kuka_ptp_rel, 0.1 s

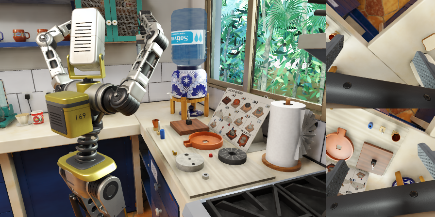R joints 139 5 -98 54 -46 115 -125, 402 -29 490, 0 0 -100, 0 100 0, 110. L joints 1 145 36 84 -31 115 -153, 293 277 518, 0 0 -100, 0 100 0, 110. Torso joints 484. Base. Camera -502 -856 531, 75 60 -27, 62 -78 -4

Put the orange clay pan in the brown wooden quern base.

R: PTP_REL {A1 0.11, A2 0.10, A3 0.05, A4 0.24, A5 0.07, A6 -0.04, A7 0.16}
L: PTP_REL {A1 0.18, A2 -0.06, A3 0.01, A4 0.12, A5 0.04, A6 0.04, A7 0.08}
SET_base({forward 1.1, left 0.0, turn_left -0.29})
